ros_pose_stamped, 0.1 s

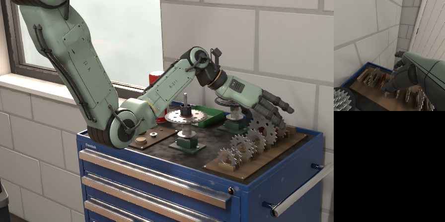R 720 141 102, 46 25 -85, 49 -87 1, 99, tips 20 35 152, 34 169 120, 5 136 150, -20 159 130. Base. Camera -190 -1109 656, 42 85 -33, 89 -46 -5
pose: {position: {x: 0.7203, y: 0.1407, z: 0.1015}, orientation: {x: -0.931, y: -0.244, z: -0.265, w: 0.062}}
gripper: {position: 0.0986}
thumb: {thumb_x: 0.0198, thumb_y: 0.0348, thumb_z: 0.1525}
index: {index_x: 0.0340, index_y: 0.1685, index_z: 0.1198}
middle: {middle_x: 0.0053, middle_y: 0.1364, middle_z: 0.1501}
ring: {ring_x: -0.0199, ring_y: 0.1592, ring_z: 0.1300}
base: {forward: 0.0000, left: 0.0000, turn_left: 0.000}

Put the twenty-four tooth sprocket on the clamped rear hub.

gripper: {position: 0.1057}
thumb: {thumb_x: 0.0178, thumb_y: 0.0298, thumb_z: 0.1525}
index: {index_x: 0.0341, index_y: 0.1691, index_z: 0.1191}
middle: {middle_x: 0.0053, middle_y: 0.1424, middle_z: 0.1481}
ring: {ring_x: -0.0198, ring_y: 0.1586, ring_z: 0.1301}
